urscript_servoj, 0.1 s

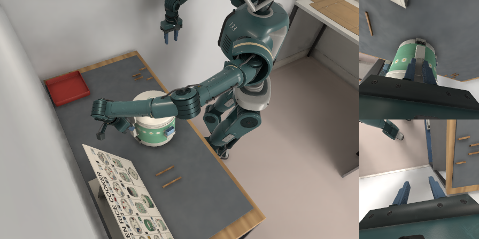R joints 86 51 -93 112 85 -85 107, 420 -201 152, 0 0 -100, 71 70 0, 49. L joints 99 55 -122 60 -50 89 49, 468 414 152, -28 -38 -88, 80 -60 1, 19. Torso joints 450. Base. Camera 190 1013 1046, 7 -60 -79, -98 -18 5
servoj([1.4984, 0.8844, -1.6306, 1.9613, 1.4821, -1.4780, 1.8755]) # right
rq_move(141) # right
servoj([1.7253, 0.9657, -2.1275, 1.0402, -0.8736, 1.5595, 0.8604]) # left
rq_move(212) # left
set_torso([0.450])
set_base([0.000, 0.000, 0.0000])

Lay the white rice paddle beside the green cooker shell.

rq_move(173) # left
set_base([0.000, 0.000, 0.0001])
